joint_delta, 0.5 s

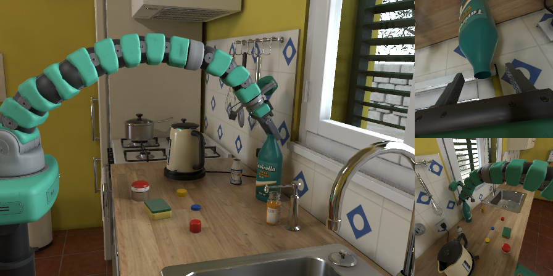R joints 17 19 -10 10 10 15 1, 858 -55 244, 57 -4 -82, 6 100 0, 79. Torso joints 442. Camera 291 -1172 496, 28 94 -22, 96 -28 3

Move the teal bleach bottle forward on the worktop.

R501501498499493501505452
